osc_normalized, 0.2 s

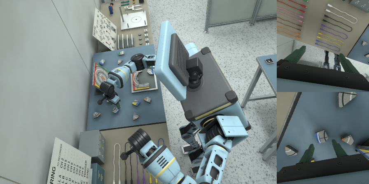R 565 -232 921, -1 0 -100, 66 -75 -1, 59. L 419 271 1172, -1 0 -100, 0 -100 0, 110. Base. Camera 372 616 2158, 1 -59 -80, -97 19 -15

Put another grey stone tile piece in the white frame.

[0.015, 0.024, -0.004, 0.000, 0.000, 0.000, -0.08, 0.000, 0.000, 0.000, 0.000, 0.000, 0.000, -1.00, 0.000, 0.000, 0.000]
